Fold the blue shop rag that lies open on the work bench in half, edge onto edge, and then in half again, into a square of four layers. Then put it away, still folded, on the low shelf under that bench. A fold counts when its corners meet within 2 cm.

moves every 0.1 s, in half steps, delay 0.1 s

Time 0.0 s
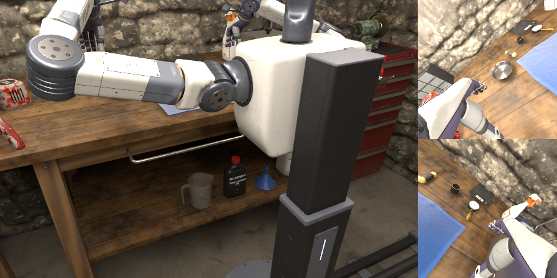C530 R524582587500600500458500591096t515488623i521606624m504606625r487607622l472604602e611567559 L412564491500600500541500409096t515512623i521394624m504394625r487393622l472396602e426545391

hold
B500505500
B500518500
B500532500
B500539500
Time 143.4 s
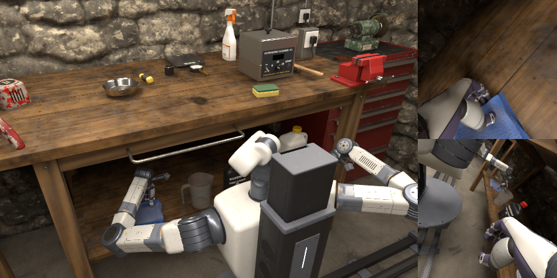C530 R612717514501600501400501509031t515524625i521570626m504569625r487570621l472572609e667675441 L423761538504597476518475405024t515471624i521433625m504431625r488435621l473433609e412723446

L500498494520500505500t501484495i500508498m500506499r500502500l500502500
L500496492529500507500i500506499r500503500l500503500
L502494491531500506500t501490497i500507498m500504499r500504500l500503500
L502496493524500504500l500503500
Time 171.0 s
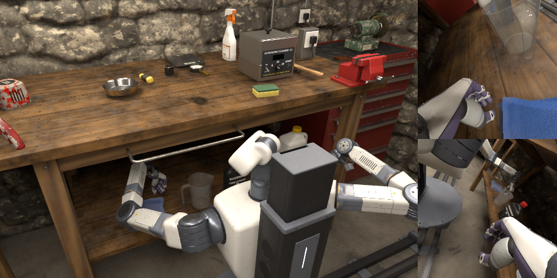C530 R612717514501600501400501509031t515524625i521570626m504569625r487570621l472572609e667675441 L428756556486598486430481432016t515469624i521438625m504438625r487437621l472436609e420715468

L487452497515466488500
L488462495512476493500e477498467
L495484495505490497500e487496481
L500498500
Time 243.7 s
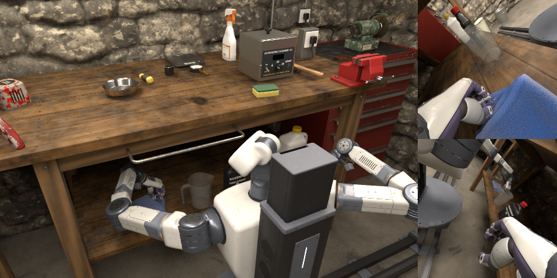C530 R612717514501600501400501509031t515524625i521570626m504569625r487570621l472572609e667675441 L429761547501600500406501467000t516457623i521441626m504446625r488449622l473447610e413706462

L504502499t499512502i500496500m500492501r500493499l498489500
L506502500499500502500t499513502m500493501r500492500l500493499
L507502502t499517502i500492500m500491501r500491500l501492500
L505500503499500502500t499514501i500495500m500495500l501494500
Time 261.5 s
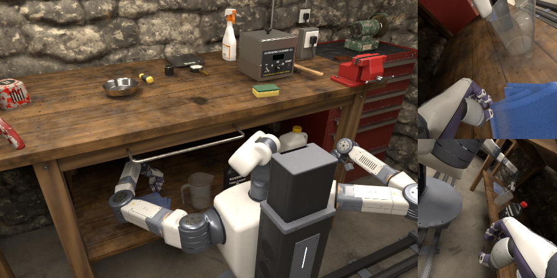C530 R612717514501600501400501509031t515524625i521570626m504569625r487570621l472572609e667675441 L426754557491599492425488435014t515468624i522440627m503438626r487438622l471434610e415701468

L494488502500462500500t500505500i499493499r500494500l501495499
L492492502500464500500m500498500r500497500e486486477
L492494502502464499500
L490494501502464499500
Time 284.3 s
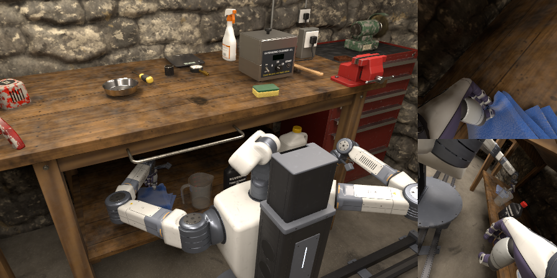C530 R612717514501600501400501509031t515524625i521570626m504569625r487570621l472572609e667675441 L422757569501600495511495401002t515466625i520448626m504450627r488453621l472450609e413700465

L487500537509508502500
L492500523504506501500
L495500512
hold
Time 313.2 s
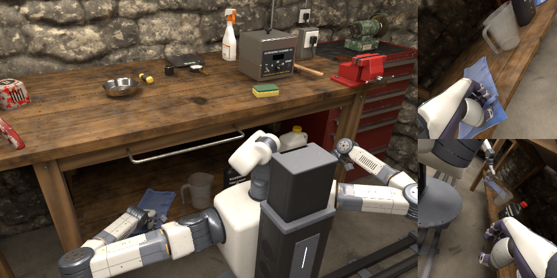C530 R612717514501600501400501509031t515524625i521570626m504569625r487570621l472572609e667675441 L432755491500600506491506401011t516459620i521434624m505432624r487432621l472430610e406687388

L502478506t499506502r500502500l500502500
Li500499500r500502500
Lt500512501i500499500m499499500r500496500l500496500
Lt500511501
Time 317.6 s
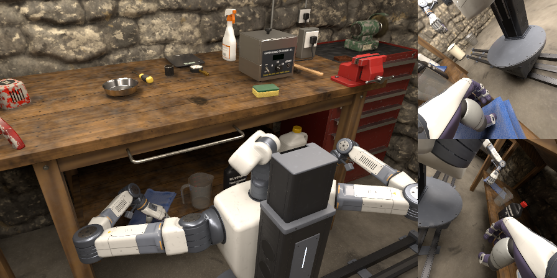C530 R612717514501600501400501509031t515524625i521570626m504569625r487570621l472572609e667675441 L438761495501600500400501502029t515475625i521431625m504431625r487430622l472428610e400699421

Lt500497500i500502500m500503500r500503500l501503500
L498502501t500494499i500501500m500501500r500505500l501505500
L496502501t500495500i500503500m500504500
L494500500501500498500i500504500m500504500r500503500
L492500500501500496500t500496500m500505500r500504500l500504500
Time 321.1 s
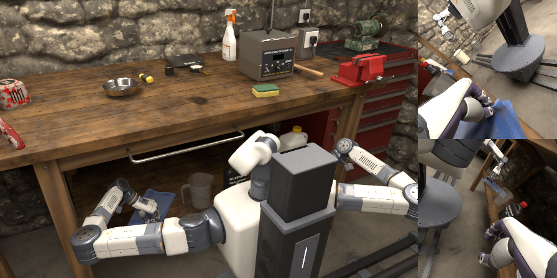C530 R612717514501600501400501508031t515524625i521570626m504569625r487570621l472572609e667675441 L431750493508600500400508502000t515463626i521448626m504449627r487453622l472451609e400696418

L495494489
L497508490
L500520494
L501524496
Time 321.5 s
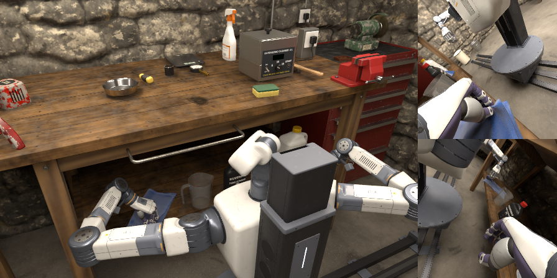C530 R612717514501600501400501508031t515524625i521570626m504569625r487570621l472572609e667675441 L431749491508600500400508502000t515463626i521448626m504449627r487453622l472451609e400695416

L501518498
hold
hold
hold
L498512501
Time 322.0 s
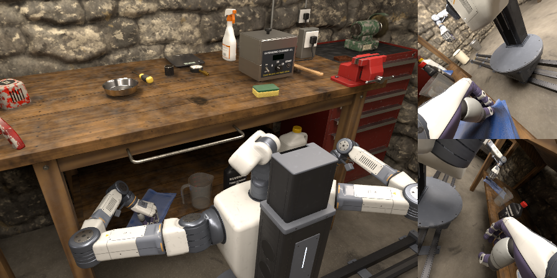C530 R612717514501600501400501509031t515524625i521570626m504569625r487570621l472572609e667675441 L431752491508600500400508502000t515463626i521448626m504449627r487453622l472451609e400696415

L498522501
L500528500e500500506
L502526499
L502522499
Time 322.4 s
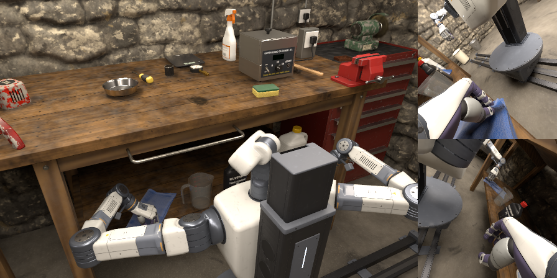C530 R612717514501600501400501508031t515524625i521570626m504569625r487570621l472572609e667675441 L431757491508600500400508502000t515463626i521448626m504449627r487453622l472451609e400697416

L502518499
hold
hold
hold
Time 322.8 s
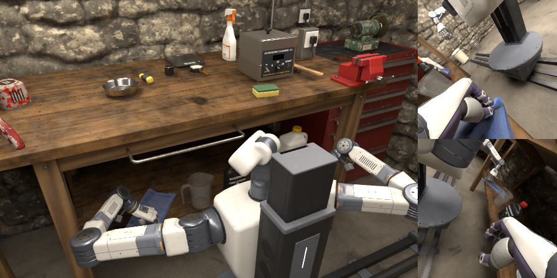C530 R612717514501600501400501509031t515524625i521570626m504569625r487570621l472572609e667675441 L431759491508600500400508502000t515463626i521448626m504449627r487453622l472451609e400697416

L496502499501500496500t502476491i499512495m500507496r500499500l500499500
L494502500499500490500t501485495i500506498m500502498r500496500l500496500
Lt500498498i500496499m500494499r500493500l499492500
L502500499t500499499m500495499r500493500l500493500
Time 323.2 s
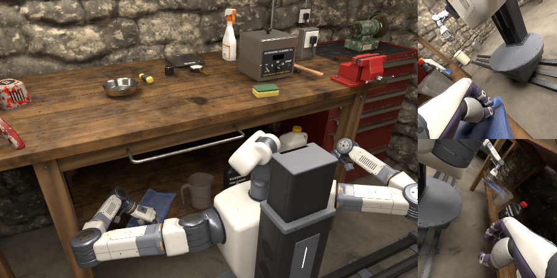C530 R612717514501600501400501508031t515524625i521570626m504569625r487570621l472572609e667675441 L430760490513599500401513502000t515463626i521448626m504448626r487451622l472449609e400698416

L504498499501500502500t500506499i500490499m500490499r500490500l500488500
L506498500501500504500t500505499i500493499m500493499r500493500l500494500
L506498500501500504500t500509499i500491499m500492499r500492500l500492500
L506500500t500506500i500496500m500496500r500494500l500495500
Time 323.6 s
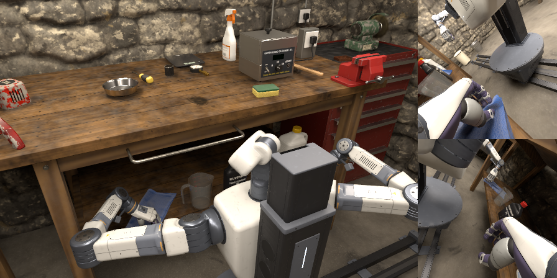C530 R612717514501600501400501508031t515524625i521570626m504569625r487570621l472572609e667675441 L431759491511599500401511502013t515466624i521438625m504438625r487440622l472438609e400698416

L506500500501500502500t500505501i500496501m500496501r500494500l500494500
L508500500499500504500i500499501
L508498500t500501500
L508498500
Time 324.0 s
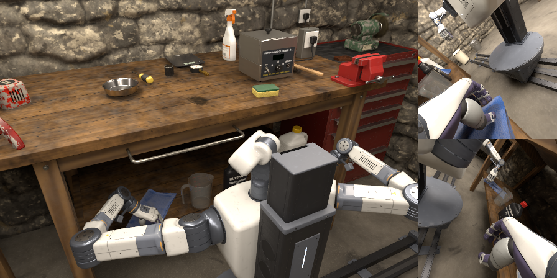C530 R612717514501600501400501508031t515524625i521570626m504569625r487570621l472572609e667675441 L433759490509600500400509502024t515472625i521434626m504434625r487434622l472432609e400698416

hold
hold
hold
hold
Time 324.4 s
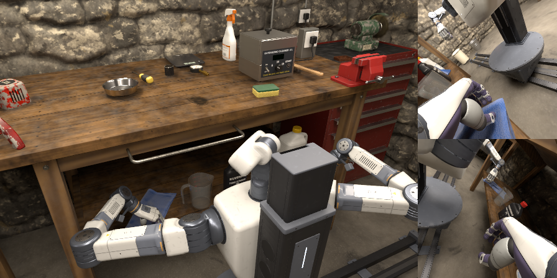C530 R612717514501600501400501508031t515524625i521570626m504569625r487570621l472572609e667675441 L433759490509600500400509502023t515472624i521434626m504434626r487434622l472431609e400698416

L498478499500492500500t500507500i500493500m500493500r500493500l500493500
L496460499500484500500
L495458497502474499500
L495470497499466498500
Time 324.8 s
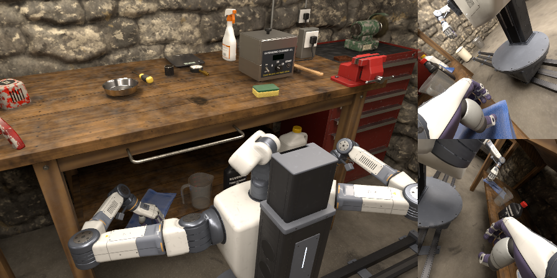C530 R612717514501600501400501509031t515524625i521570626m504569625r487570621l472572609e667675441 L433754490509600501401509495035t515478624i521428626m504428626r487428622l472425610e400696414

L493480498499462496500
L493486498501462496500
L493490496501464498500
L493492496501464498500
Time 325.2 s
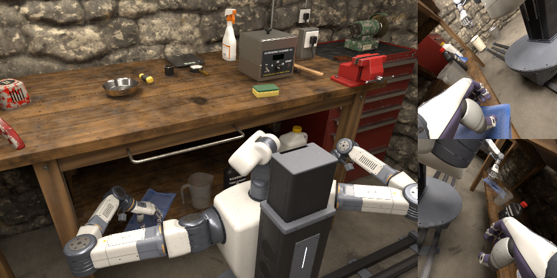C530 R612717514501600501400501508031t515524625i521570626m504569625r487570621l472572609e667675441 L432750490510599503406511469037t515479624i521427626m504427626r487427622l472425609e401693405

L493494496501464498500
L493496496503462497500
L491498496503462497500
L490500494503464497500
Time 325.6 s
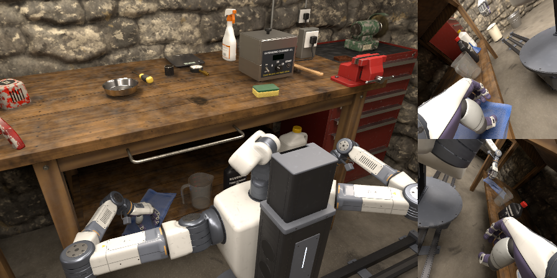C530 R612717514501600501400501509031t515524625i521570626m504569625r487570621l472572609e667675441 L430749489511599508418513445037t515479624i521427626m504427626r487427622l472425609e403690396

L490502494501464498500
L490502494501464498500
L488504493503462497500
L488506493503464497500
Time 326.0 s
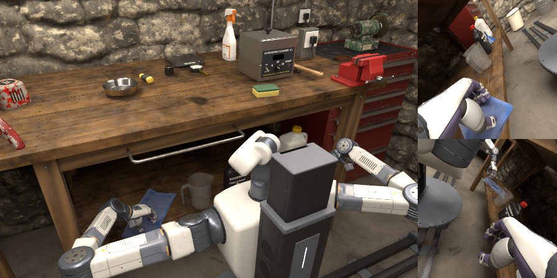C530 R612717514501600501400501509031t515524625i521570626m504569625r487570621l472572609e667675441 L428749488510599512435515425037t515479624i521427626m504427626r487427622l472425609e406687388

L488506493503464497500
L488508495504464499500
L488508493504462499500
L488508495504464499500
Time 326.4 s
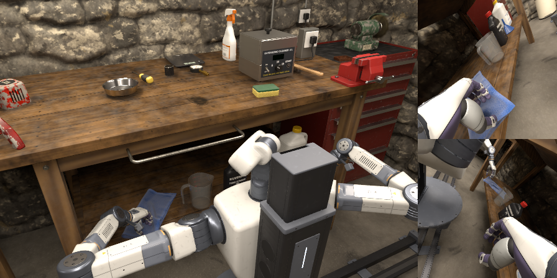C530 R612717514501600501400501509031t515524625i521570626m504569625r487570621l472572609e667675441 L425750487508598517458518411037t515479624i521427626m504427626r487427622l472425609e409683382

L488506495504468499500
L491506496504472499500e509492485
L495504495502480499500e507498488
L495502497502486499500
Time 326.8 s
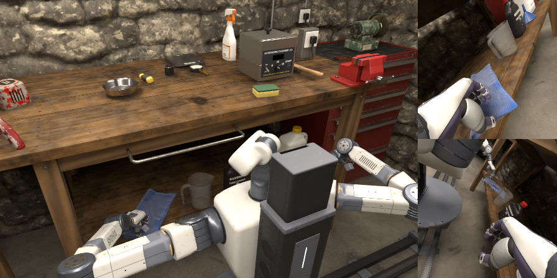C530 R612717514501600501400501509031t515524625i521570626m504569625r487570621l472572609e667675441 L423752486504598521479521405037t515479624i521427626m504427626r487427622l472425609e411681378

L498502499500492500500
hold
hold
hold
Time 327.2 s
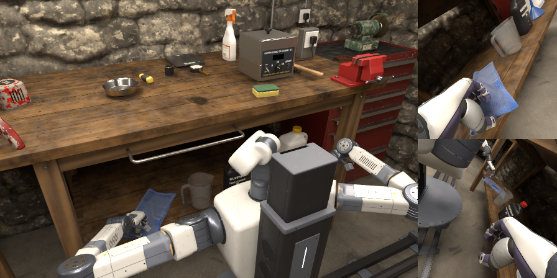C530 R612717514501600501400501509031t515524625i521570626m504569625r487570621l472572609e667675441 L423752486503598521483521404037t515479624i521427626m504427626r487427622l472425609e412680377

L500516500504500499500
L498532499508500498500
L497542497510500499500
L499540498510500499500
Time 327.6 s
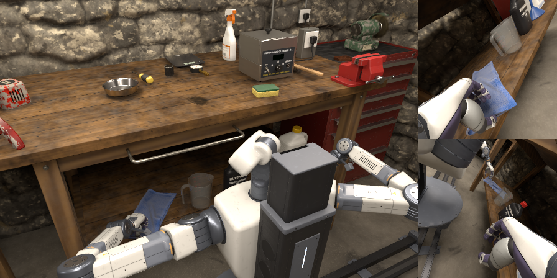C530 R612717514501600501400501508031t515524625i521570626m504569625r487570621l472572609e667675441 L422756486504597524484525405037t515479624i521427626m504427626r487427622l472425609e411681377

L501532498508500498500
L499524498t500499500i500502500m500501500r500502500l501502500
L500512500t501494499i500504499m500502499
L500506500t500496500i500504500m500505500r500504500l500504500
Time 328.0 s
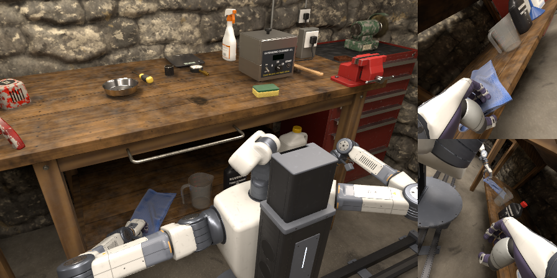C530 R612717514501600501400501508031t515524625i521570626m504569625r487570621l472572609e667675441 L423762486505596529484529406036t515479624i521428626m504427626r487428622l472426609e410682379

L499504496504500499500t501495499i500503499m500502499r500506500l500506500
L498502492508500500500t500498500i500504500m500504500l500504500
L495502489510500499500i500502500m500501500r500505500l500505500
L497502490510500499500t500492499i500505499m500503500
